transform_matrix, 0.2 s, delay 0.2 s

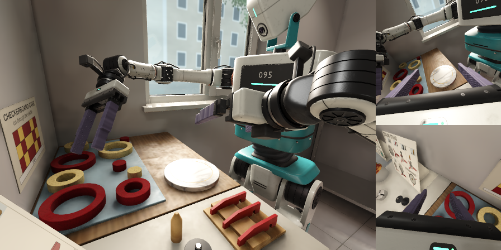R 696 -116 1048, 47 50 -72, 40 -85 -33, 75. L 419 60 1102, -34 -86 -38, -88 43 -19, 128. Base. Camera 752 323 1209, -61 -75 -26, -78 62 2
right matrix: 0.782 0.405 0.474 0.696 0.139 -0.854 0.501 -0.116 0.608 -0.326 -0.724 1.048; gripper: 0.075
left matrix: -0.325 -0.883 -0.339 0.419 -0.273 0.430 -0.861 0.060 0.906 -0.187 -0.380 1.102; gripper: 0.128
base: 0.000 0.000 0.000

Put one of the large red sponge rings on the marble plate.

right matrix: 0.821 0.399 0.409 0.696 0.308 -0.912 0.272 -0.120 0.481 -0.098 -0.871 0.962; gripper: 0.046
left matrix: -0.326 -0.883 -0.339 0.419 -0.273 0.431 -0.860 0.060 0.905 -0.187 -0.381 1.102
